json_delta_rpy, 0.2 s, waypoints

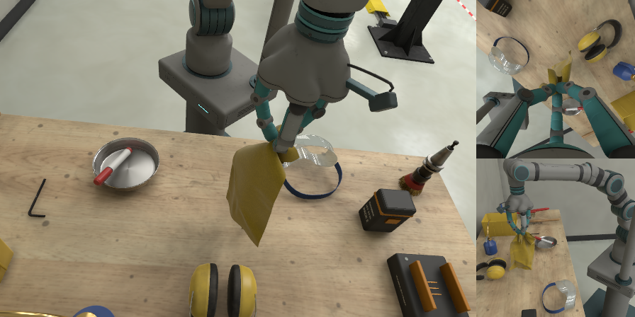R 346 510 304, -1 0 -100, 91 -42 -1, 2, tips 0 -9 180, 11 4 180, -8 9 179. Camera 666 662 654, -52 -36 -78, -70 70 15

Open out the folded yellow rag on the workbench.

{"arm": {"position": {"x": 4.7, "y": -7.7, "z": -0.3}, "grip": 0.13, "thumb": {"thumb_x": 0.0, "thumb_y": 26.3, "thumb_z": -17.4}, "index": {"index_x": -33.6, "index_y": -17.4, "index_z": -26.7}, "middle": {"middle_x": 27.9, "middle_y": -19.5, "middle_z": -23.8}}}
